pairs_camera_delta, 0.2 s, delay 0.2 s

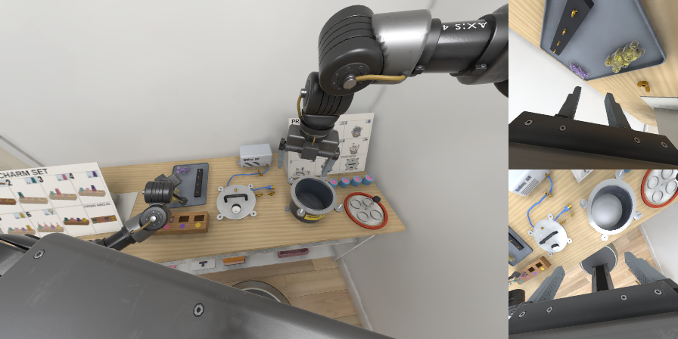R 133 -5 472, 0 64 77, 97 19 -16, 110. L -369 52 748, -30 -11 95, -79 59 -18, 44. Base. Camera 1493, 0 -64 -77

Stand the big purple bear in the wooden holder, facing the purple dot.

R: position x=+0 y=+0 z=+0 rotation rx=+0.1 ry=+0.0 rz=+0.0 | L: position x=+0 y=-55 z=+82 rotation rx=-13.1 ry=-7.7 rz=-29.5 | base forward=+0 left=+0 turn_left=+0.0
